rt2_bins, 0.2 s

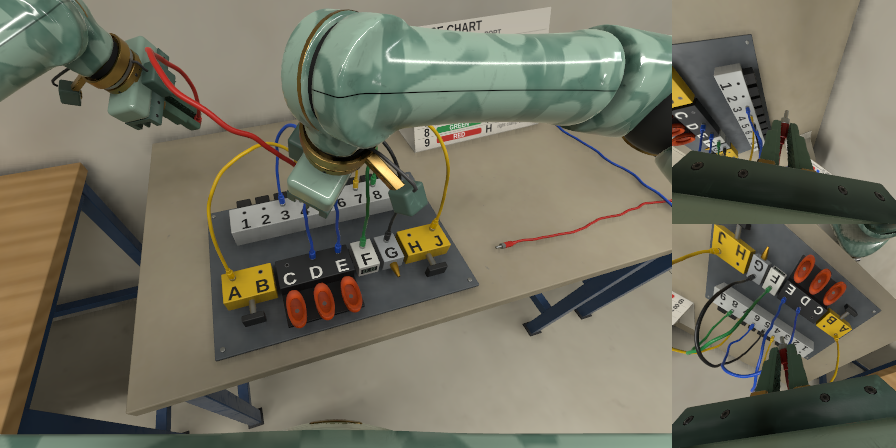R 397 13 280, 37 11 -92, -84 46 -28, 11. L 577 245 266, 41 -32 -85, 90 0 43, 11. Base. Head 0 53. Camera 116 0 582, 60 0 -80, 0 -100 0

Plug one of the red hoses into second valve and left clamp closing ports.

0 114 160 117 144 123 112 255 120 125 116 112 140 113 255 128 128 128 128 128
